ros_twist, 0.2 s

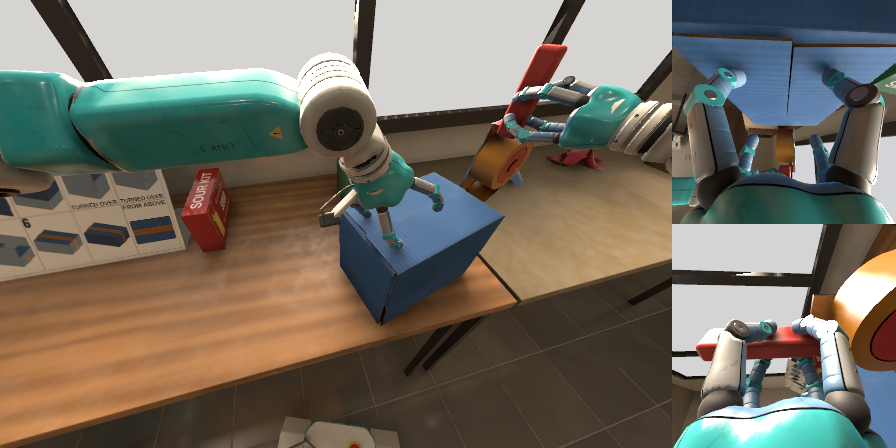R 597 -261 348, 79 61 -7, -46 51 -73, 27, tips 0 -20 123, 20 0 122, 0 21 123, -21 0 123. L 453 -67 225, 33 -47 -82, 23 88 -41, 101, tips 0 58 123, 58 0 123, 0 -57 123, -57 0 123. Base. Head 6 44. Camera 158 8 468, 72 8 -69, 10 -99 0

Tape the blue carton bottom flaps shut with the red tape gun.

right_twist: {linear: {x: -0.007, y: 0.008, z: -0.001}, angular: {x: 0.00, y: 0.00, z: 0.00}}
right_gripper: {position: 0.012}
right_thumb: {thumb_x: 0.000, thumb_y: 0.000, thumb_z: 0.000}
right_index: {index_x: 0.000, index_y: 0.000, index_z: 0.000}
right_middle: {middle_x: 0.000, middle_y: 0.000, middle_z: 0.000}
right_ring: {ring_x: 0.000, ring_y: 0.000, ring_z: 0.000}
left_twist: {linear: {x: 0.000, y: 0.000, z: 0.000}, angular: {x: 0.00, y: 0.00, z: 0.00}}
left_gripper: {position: 0.105}
left_thumb: {thumb_x: 0.000, thumb_y: 0.001, thumb_z: -0.005}
left_index: {index_x: 0.000, index_y: 0.000, index_z: 0.000}
left_middle: {middle_x: 0.000, middle_y: 0.000, middle_z: 0.000}
left_ring: {ring_x: 0.000, ring_y: 0.000, ring_z: 0.000}
cmd_vel: {linear: {x: 0.000, y: 0.000}, angular: {z: 0.00}}
head: {pan: 0.00, tilt: 0.00}
